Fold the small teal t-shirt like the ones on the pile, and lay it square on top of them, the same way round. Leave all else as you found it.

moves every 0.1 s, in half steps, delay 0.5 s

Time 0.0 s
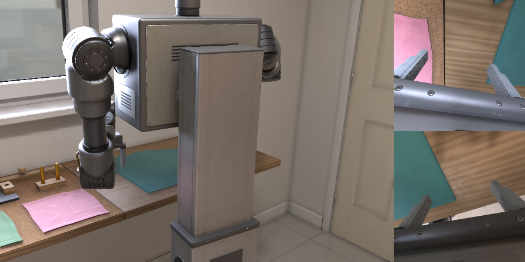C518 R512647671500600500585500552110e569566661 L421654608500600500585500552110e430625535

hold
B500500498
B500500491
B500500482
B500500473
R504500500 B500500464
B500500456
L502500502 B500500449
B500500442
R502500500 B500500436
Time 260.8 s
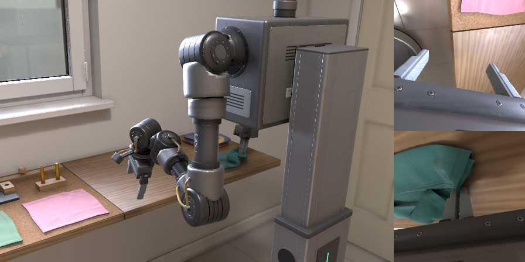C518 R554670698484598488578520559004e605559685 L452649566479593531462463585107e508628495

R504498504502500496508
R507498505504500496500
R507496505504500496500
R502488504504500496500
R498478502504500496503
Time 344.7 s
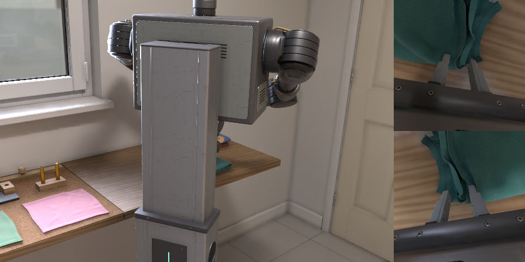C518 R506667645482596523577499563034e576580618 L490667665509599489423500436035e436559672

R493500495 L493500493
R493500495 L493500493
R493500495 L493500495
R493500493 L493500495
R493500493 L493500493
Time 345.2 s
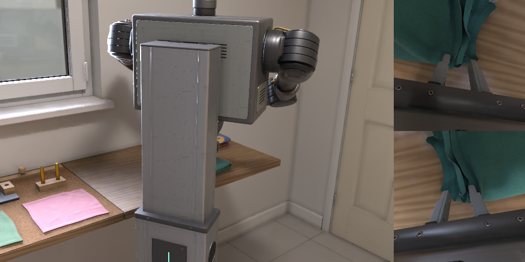C518 R505667644481596522577500563034e575579619 L488667664508599489423499436035e435558672

R493500493 L493500493e496494500
R491500493 L493498493
R491498493 L493496495
R491496493 L493494495
R491492493 L493494495
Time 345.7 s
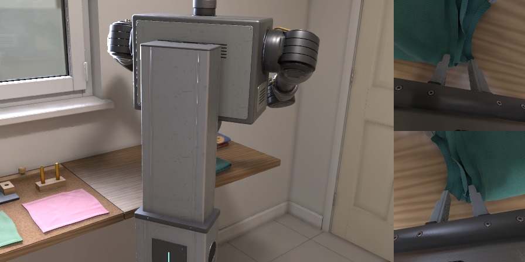C518 R503667642481596522577500563034e574580618 L486667663508599489423499436035e433559672

R493492493 L493492495
R496486496 L496488496
R500480500 L500482498
R500478502 L502480498
R502478502 L502480498
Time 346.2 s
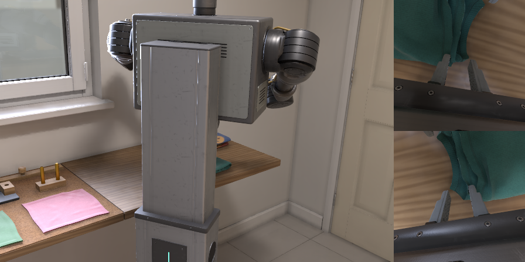C518 R501667641481596522577500563034e572580618 L484666661508599489423499436035e431558672

R502480502 L502480498
R502480502 L502480500
R502488500 L500486500
L500494500
hold
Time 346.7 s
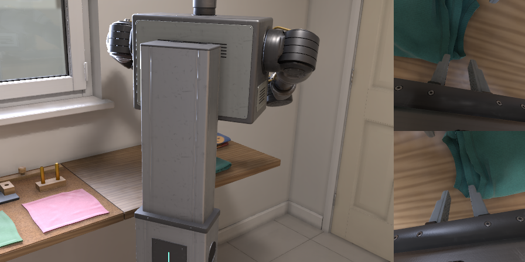C518 R500663640481596522577500563034e572579619 L484663660509599489423499436035e430555672

hold
B504500500
B517500500
B532500500
B541500500
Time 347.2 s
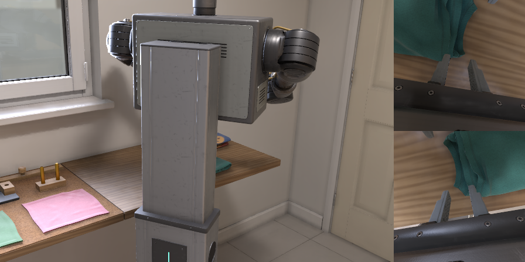C518 R500659640481596522577500564034e573577620 L484659660509599489423499436035e429553673

B541500500
B532500500
B515500500
hold
hold
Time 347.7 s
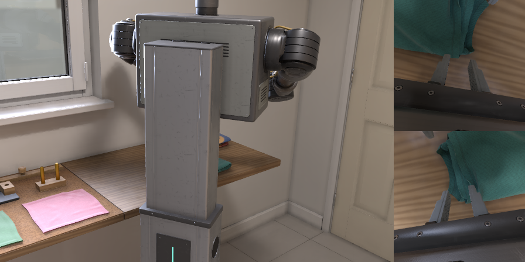C518 R503659648482596523577500564034e575577626 L487658668509599489423500436035e432553679

hold
hold
hold
hold
hold
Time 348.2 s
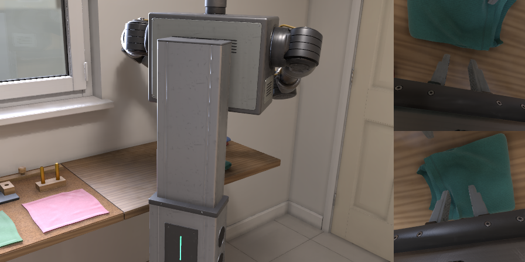C518 R508660660481596522577501563034e580577639 L491660680508599488423499436035e436553691

hold
hold
hold
R509500507498500500500 L509502507498500502500
R517498508496500500504 L515502508498500502504
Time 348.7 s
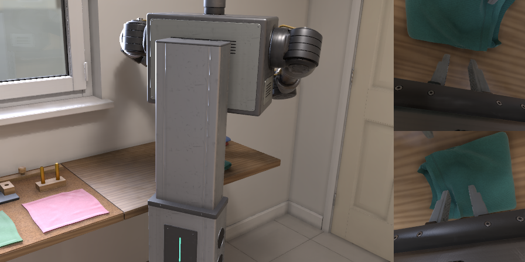C518 R508660660481596522577501563034e580577639 L491660680508599488423499436035e436553691

R523496508496500502500 L521498508498500502500
R525496505496500502500 L525496505498500502500
R527496507496500502500 L527496509498500502500
R531498509494500501500 L528498513496500504500
R533500509494498501500 L530498515
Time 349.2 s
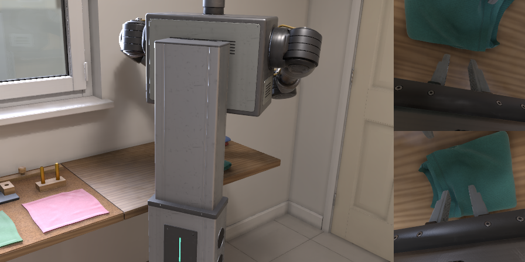C518 R508659659481596522577501563034e580577639 L492659679508599488423498436035e437553691

R533502509494498501500 L532496515496500504500
R533502509494500503500 L532498513
R531500511494500503505 L534498512498500504505
R533502511494500501500 L533502511498500504500
R531504511494500501500 L533504511496500504500
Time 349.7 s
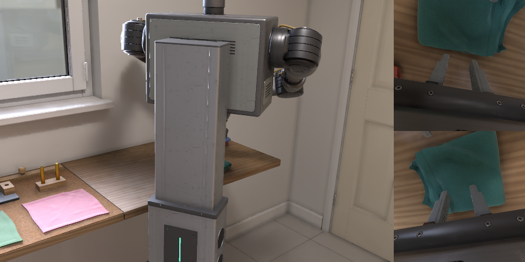C518 R515658661480596518577504564038e586575638 L498659681505599486423495436039e444553692

R529508511494500501500 L529508509
R528510513494498503500 L525508509496500502500
R525512511 L523510508
R523512510496500502500 L523512508498500504500
R519512508494500501504 L519514506498500504504
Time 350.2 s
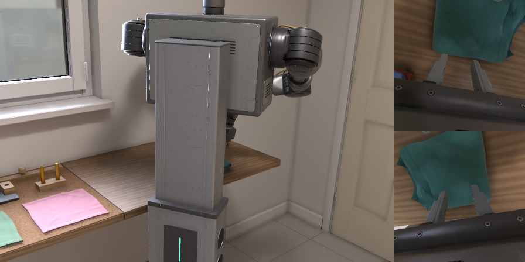C518 R523659663479597513577508564043e593574638 L506659685502599484424491436044e454553692

R517510506494500501500 L517514506498500504500
R515510504496500500500 L513514507498500502500
R510512503496500502500 L511514507498500502500
R510512503496500500500 L510514503498500502500
R508512503496500500500 L510514501498500502500
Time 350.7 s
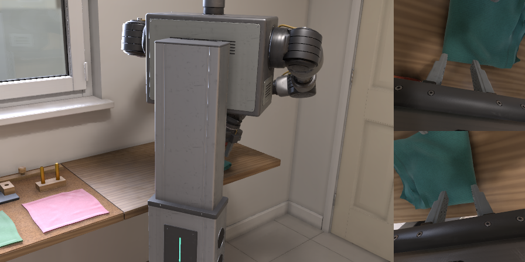C518 R529662666477597509576512564043e598575636 L512661687499598481424487436044e463556691

R506512503 L508512501498500502500
R502514502498500500500 L506512503
R502512500498500500500 L504510504
R502508500 L502510502500500502500
R502504502498500500500
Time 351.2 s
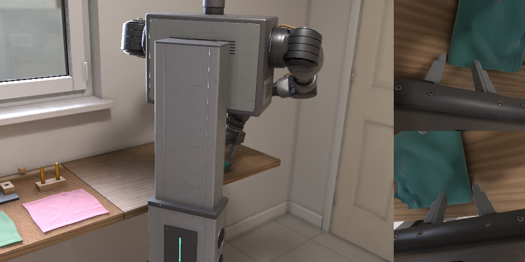C518 R532664667476597505576516563047e598575636 L515665688497598479424484437048e470558689

hold
R500500500 L500500500
hold
hold
L500502498
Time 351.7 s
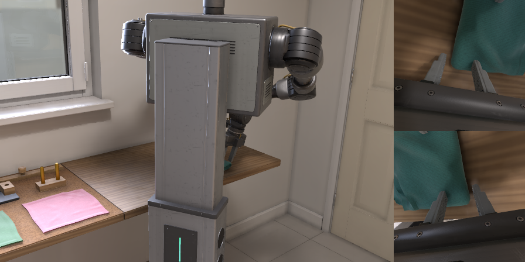C518 R533667668476597503576517563047e598577635 L516668689495598478424483437048e474561688

R500504498500500502500 L500504498
R500508498 L498508496498500500500
R502510498e500500500 L498510496
R502510498 L500510496
R500510498 L500510496
R500512496 L500510496
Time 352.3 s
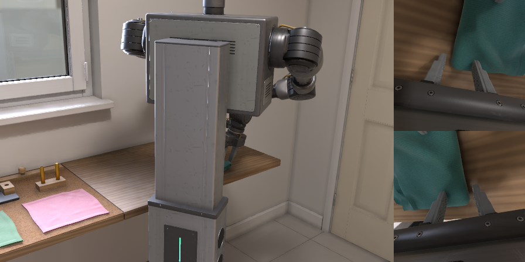C518 R533667668476597502576517563047e597577636 L516668689495598479424483437048e474561688

R502510498 L498508496
R502508498 L498506498
R500506500 L498506498
L500504500
hold
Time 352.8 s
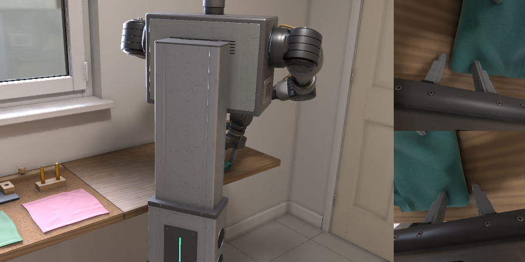C518 R533670667475597502576518563047e597577635 L516670688495597478425482437048e475563687

hold
hold
R500502498
L500502498
R500504500 L500504498
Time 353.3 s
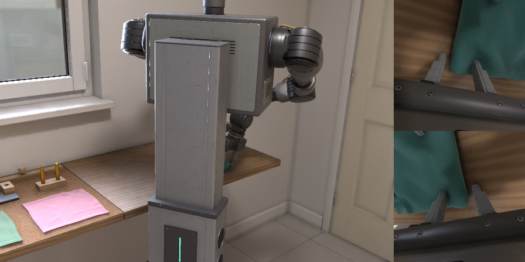C518 R533672667475597502576518563047e597578635 L516672687495597478424482437048e475564687

R498504500 L500504498
R498504500 L500504500
R498504500 L500504500
R500504500 L500504498
hold
hold
